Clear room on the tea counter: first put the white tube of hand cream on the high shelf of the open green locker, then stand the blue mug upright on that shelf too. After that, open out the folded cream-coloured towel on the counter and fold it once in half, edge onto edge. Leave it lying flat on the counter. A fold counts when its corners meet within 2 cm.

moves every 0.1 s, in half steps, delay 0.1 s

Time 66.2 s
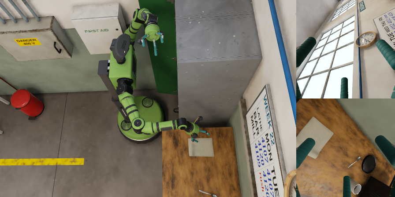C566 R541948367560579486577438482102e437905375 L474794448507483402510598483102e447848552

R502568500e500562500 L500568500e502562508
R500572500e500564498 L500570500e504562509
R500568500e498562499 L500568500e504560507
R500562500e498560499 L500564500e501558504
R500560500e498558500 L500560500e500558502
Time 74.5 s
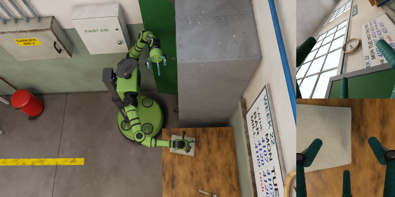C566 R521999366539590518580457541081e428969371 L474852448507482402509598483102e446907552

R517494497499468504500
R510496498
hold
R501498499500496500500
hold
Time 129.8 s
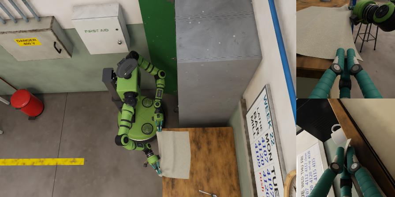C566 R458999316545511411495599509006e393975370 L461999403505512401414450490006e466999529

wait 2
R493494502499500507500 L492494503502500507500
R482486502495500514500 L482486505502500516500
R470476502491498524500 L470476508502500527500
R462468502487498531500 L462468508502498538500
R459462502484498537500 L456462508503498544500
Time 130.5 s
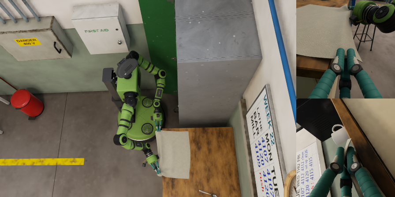C566 R456999316544512411487599507006e390974371 L458999404504513401418443489006e467999529

R459458502483498541500 L456460508504496548500
R463458501483498544500 L462460508503496549500
R469458501481500546500 L468460508504494551500
R474460498480500544500 L473460505503494549500
R482460499480502544500 L479460502503492549500
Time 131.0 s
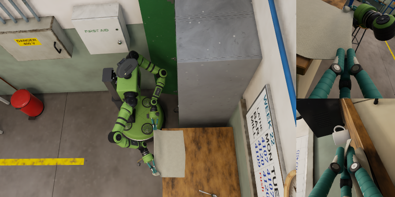C566 R448999317542514410461592496006e382967374 L451999405503516401441421486006e470999528

R486462498481502546500 L483462500503492549500
R490462499481502546500 L489462500503492549500
R491464497483502544500 L492464500504492548500
R494464497483502541500 L494464500503492544500
R497470497485502536500 L494470500502492538500
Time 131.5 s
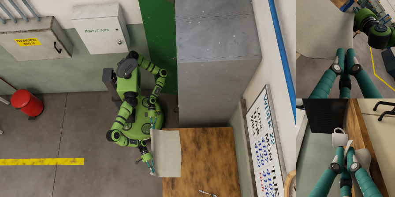C566 R446999317537514408435575486005e380961376 L448999405502518402470406482006e471999527

R497478497489502529500 L494476500502494530500
R499486499 L497486500501496520500
hold
hold
R500500497
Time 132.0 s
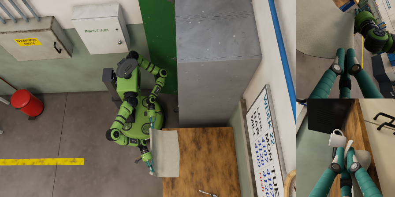C566 R446999317534515407425564483005e380958376 L447999405502519402486403481006e470999526

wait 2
R501498499496500507500 L503498503502498507500
R506496500495500514500 L506496503502494516500
R510492498492502526500e513500495 L510492501502492530500
R516490498490502534500e514500494 L513490501501488540500
R518488498488502541500 L516488501500488547500
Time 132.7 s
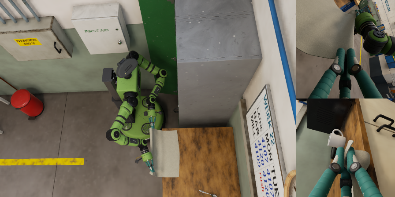C566 R446999317533515407421559482005e381957376 L448999405503520402493402480006e470999526

R521488498489502547500 L517488500500486550500
R524488498487502548500 L521488501501484551500
R524488498489502550500 L523490499500484552500
R525490497489502550500 L524490501500484552500
R525492497491502550500 L524492501500484552500
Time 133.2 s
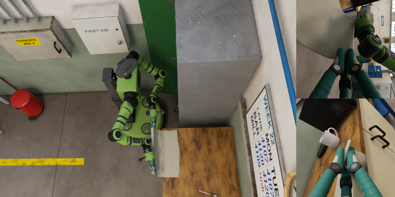C566 R450999317527517405407532480005e385957375 L451999405505521402526405481006e467999526

R528496496491500550500 L524494501500482552500
R530496498491500550500 L527496501500482552500
R531498496491500553500 L530500501499482551500
R532500498493500554500 L531500499499482551500
R534500496494500552500 L533502501499480551500
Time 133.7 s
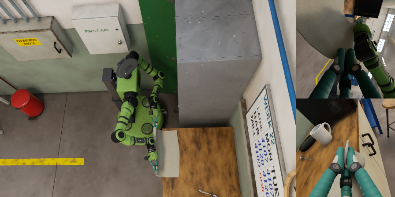C566 R455999317520519404402499479005e391957373 L456999405508523403558420486006e463999525

R535500495494500552500 L533500501497480552500e479518493
R537500496497500552500 L535502500497480552500e486510495
R540502496497498552500 L537502499496480551500e497502497
R541502495499498554500 L540502499497478550500e507492498
R544504495500498555500 L540502499496478548500e513488498
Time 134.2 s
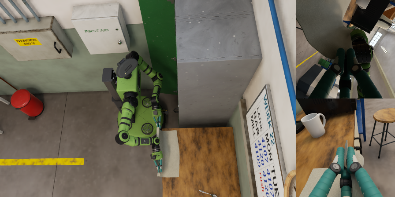C566 R462999316513522403408465480005e398961371 L462999404512525404583444496005e459999524

R544502495500498555500 L541502500496476548500e510490498
R544504495503498555500 L542502499494476550500e508492500
R544508495504498554500 L544506500493476548500e503496497
R547514495506496555500 L545514499493474548500e504496498
R549522494507496554500 L548522499491474547500e503496500
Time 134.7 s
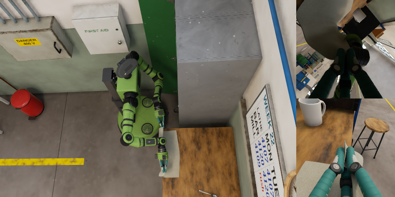C566 R470999316505526404427435479005e405968369 L469999404518527405596473510005e461999523

R552532494507494554500 L549532497493472545500e497502500
R555540494510494553500 L552542497491472544500e494506500
R558548494511494552500 L555550497491472544500e494506500
R559556493514496549500 L557558499488472541500e496506502
R558562494514498543500 L557564499488474539500e497504503
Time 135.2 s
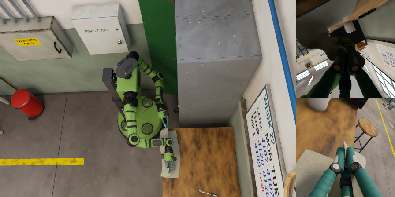C566 R480999315497532405454415473005e416979369 L478999403526528407596504528005e461999523

R552564494512498536500 L550566500490480531500e500502503
R544560495509498528500 L542564502492484526500e500500503
R534552496506496520500 L534554502495490517500e500502503
R523540497 L526544502497492511500e497504503
R514526497 L516530504
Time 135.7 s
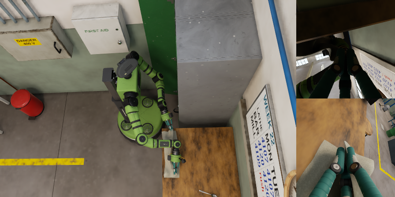C566 R490999314489537408476409466004e429990373 L487999402531528409589525538005e461999523

hold
R503506497501498501500 L504508504
hold
hold
L504502504500500500500
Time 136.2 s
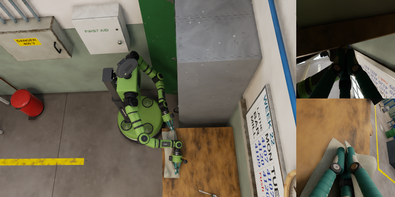C566 R491999314488537408478409465004e432992375 L489999402532528410587528540005e460999523

hold
hold
hold
R491490497500502492500 L497492503503502494500
R483478498497506483500 L489482503505504486500
R469462498496510472500 L477468503509508479500
